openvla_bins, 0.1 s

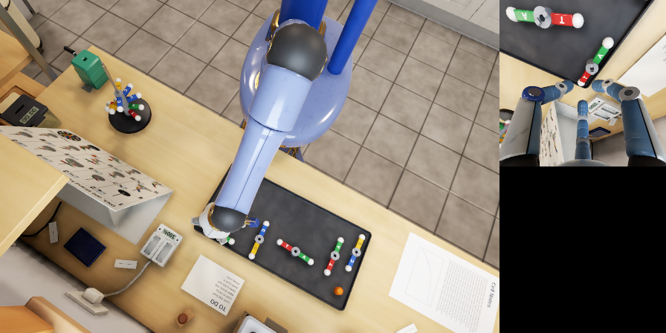R -104 158 873, -25 25 94, -53 78 -34, 33, tips 0 -25 147, 21 12 147, -21 12 147. Base. Camera 961, 6 -38 -92

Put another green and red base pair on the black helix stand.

133 137 131 128 127 127 60 128 128 128 128 128 128 128 128 128 128 128 128
